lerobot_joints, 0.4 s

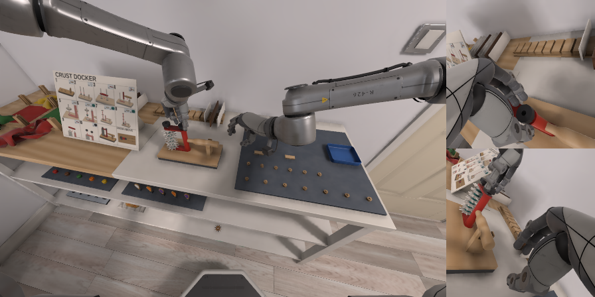R joints 95 64 -94 125 -151 32 -100, 577 -52 134, 31 28 -91, 66 62 42, 40, tips 14 23 134, 26 79 135, 7 79 136, -11 43 71. L joints 116 51 -111 102 -99 75 -67, 618 156 168, 0 -2 -100, -78 -62 1, 39, tips 14 -23 134, 26 -79 136, 7 -78 135, -11 -44 71. Torso joints 630. Base. Head 0 46. Camera 136 0 529, 70 0 -72, 0 -100 0
{"right_j1.pos": 94.6, "right_j2.pos": 64.3, "right_j3.pos": -93.8, "right_j4.pos": 124.6, "right_j5.pos": -151.0, "right_j6.pos": 32.3, "right_j7.pos": -99.6, "right_grip.pos": 38, "right_thumb_x.pos": 14.0, "right_thumb_y.pos": 22.8, "right_thumb_z.pos": 134.2, "right_index_x.pos": 25.9, "right_index_y.pos": 78.8, "right_index_z.pos": 135.4, "right_middle_x.pos": 6.7, "right_middle_y.pos": 78.6, "right_middle_z.pos": 135.8, "right_ring_x.pos": -10.8, "right_ring_y.pos": 43.1, "right_ring_z.pos": 71.3, "left_j1.pos": 116.3, "left_j2.pos": 50.8, "left_j3.pos": -111.0, "left_j4.pos": 102.2, "left_j5.pos": -99.0, "left_j6.pos": 74.6, "left_j7.pos": -67.5, "left_grip.pos": 38, "left_thumb_x.pos": 14.0, "left_thumb_y.pos": -23.1, "left_thumb_z.pos": 134.2, "left_index_x.pos": 25.6, "left_index_y.pos": -78.5, "left_index_z.pos": 135.7, "left_middle_x.pos": 7.2, "left_middle_y.pos": -78.5, "left_middle_z.pos": 135.3, "left_ring_x.pos": -10.9, "left_ring_y.pos": -43.6, "left_ring_z.pos": 71.3, "t1.pos": 629.6, "forward.pos": 0.0, "left.pos": 0.0, "turn_left.pos": 0.0, "pan.pos": 0.1, "tilt.pos": 45.7}

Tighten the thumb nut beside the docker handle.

{"right_j1.pos": 94.4, "right_j2.pos": 64.2, "right_j3.pos": -93.8, "right_j4.pos": 124.6, "right_j5.pos": -151.1, "right_j6.pos": 32.3, "right_j7.pos": -99.6, "right_grip.pos": 39, "right_thumb_x.pos": 14.1, "right_thumb_y.pos": 22.3, "right_thumb_z.pos": 134.2, "right_index_x.pos": 25.9, "right_index_y.pos": 78.8, "right_index_z.pos": 135.4, "right_middle_x.pos": 6.7, "right_middle_y.pos": 78.6, "right_middle_z.pos": 135.7, "right_ring_x.pos": -10.8, "right_ring_y.pos": 43.1, "right_ring_z.pos": 71.4, "left_j1.pos": 114.3, "left_j2.pos": 40.0, "left_j3.pos": -113.0, "left_j4.pos": 84.5, "left_j5.pos": -80.7, "left_j6.pos": 94.0, "left_j7.pos": -39.7, "left_grip.pos": 38, "left_thumb_x.pos": 13.9, "left_thumb_y.pos": -23.2, "left_thumb_z.pos": 134.3, "left_index_x.pos": 25.6, "left_index_y.pos": -78.4, "left_index_z.pos": 135.7, "left_middle_x.pos": 7.2, "left_middle_y.pos": -78.5, "left_middle_z.pos": 135.2, "left_ring_x.pos": -10.9, "left_ring_y.pos": -43.6, "left_ring_z.pos": 71.4, "t1.pos": 630.4, "forward.pos": 0.1, "left.pos": 0.2, "turn_left.pos": 0.0, "pan.pos": 0.2, "tilt.pos": 45.6}
